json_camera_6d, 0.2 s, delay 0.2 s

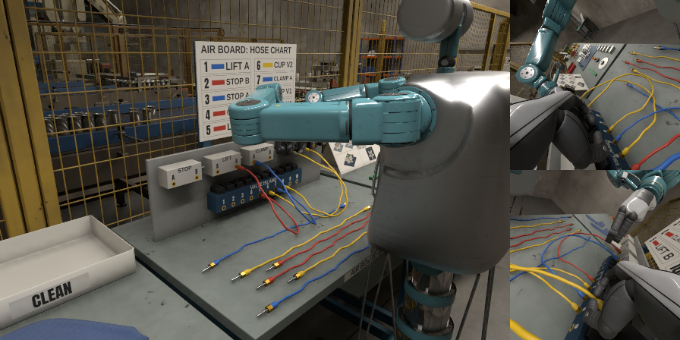R 156 -50 1352, -2 95 32, -71 21 -67, 0, tips 18 35 106, 19 57 107, 7 44 68. L 98 -64 1216, -15 89 44, -71 21 -67, 8, tips 18 -31 106, 18 -63 108, 6 -44 74. Base. Camera 541, 0 -95 -30
{"right": {"position": [0.156, -0.050, 1.352], "rotation": [0.700, 0.237, -0.674, -0.714, 0.211, -0.667], "gripper": 0.000, "thumb": [0.018, 0.035, 0.106], "index": [0.019, 0.057, 0.107], "middle": [0.007, 0.044, 0.068]}, "left": {"position": [0.098, -0.064, 1.216], "rotation": [0.684, 0.410, -0.603, -0.714, 0.211, -0.668], "gripper": 0.008, "thumb": [0.018, -0.031, 0.106], "index": [0.018, -0.063, 0.108], "middle": [0.006, -0.044, 0.074]}, "base": [0.000, 0.000, 0.000]}

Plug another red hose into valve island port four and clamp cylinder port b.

{"right": {"position": [0.184, -0.086, 1.315], "rotation": [0.687, 0.235, -0.688, -0.727, 0.213, -0.653], "gripper": 0.008, "thumb": [0.017, 0.030, 0.106], "index": [0.017, 0.063, 0.107], "middle": [0.006, 0.044, 0.075]}, "left": {"position": [0.097, -0.063, 1.213], "rotation": [0.697, 0.406, -0.592, -0.702, 0.215, -0.679], "gripper": 0.008, "thumb": [0.018, -0.031, 0.106], "index": [0.018, -0.063, 0.107], "middle": [0.006, -0.044, 0.075]}, "base": [0.000, 0.000, 0.000]}
